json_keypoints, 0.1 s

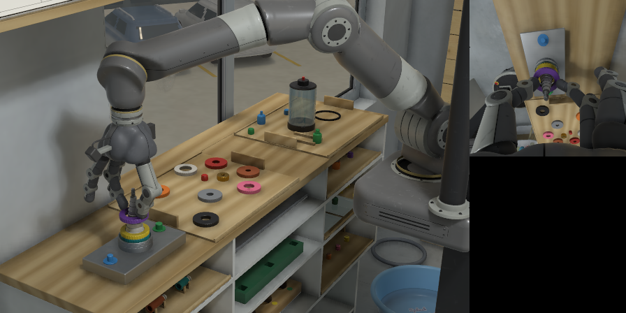R 456 539 122, 1 -1 -100, 99 -12 1, 32, tips 0 -28 176, 30 95 176, 0 27 179, -30 94 176. Base. Camera -487 1555 812, 52 -76 -39, -82 -57 1
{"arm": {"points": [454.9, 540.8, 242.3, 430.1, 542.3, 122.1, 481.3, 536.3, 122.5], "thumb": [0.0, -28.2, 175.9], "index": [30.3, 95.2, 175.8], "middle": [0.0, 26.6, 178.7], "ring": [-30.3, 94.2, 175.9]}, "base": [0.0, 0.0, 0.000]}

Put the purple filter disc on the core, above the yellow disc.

{"arm": {"points": [454.8, 540.5, 237.2, 437.6, 541.3, 117.0, 474.1, 537.0, 117.4], "thumb": [0.0, -19.0, 173.1], "index": [30.3, 94.9, 175.9], "middle": [0.0, 10.1, 173.5], "ring": [-30.3, 94.3, 175.8]}}
